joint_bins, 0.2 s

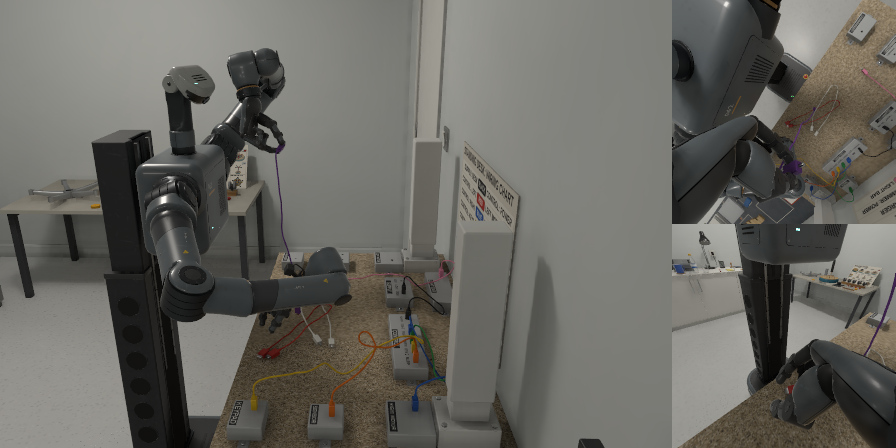R joints 25 69 -42 106 -76 104 107, 297 -245 134, -40 -35 -85, -53 84 -10, 11, tips 17 27 123, 25 66 125, 6 44 75, -13 40 66. L joints 131 69 -71 119 -48 81 71, 302 -21 533, 75 -36 -55, 60 3 80, 4, tips 17 -31 123, 24 -58 125, 6 -45 64, -14 -43 56. Torso joints 648. Base. Camera 497 -1399 808, -3 94 -34, 100 3 0

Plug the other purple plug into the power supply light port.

128 128 128 128 128 128 128 30 128 128 128 128 128 128 128 128 128 128 128 128 125 128 127 128 126 127 126 0 128 128 128 128 128 128 128 128 128 128 128 128 128 128 128 128
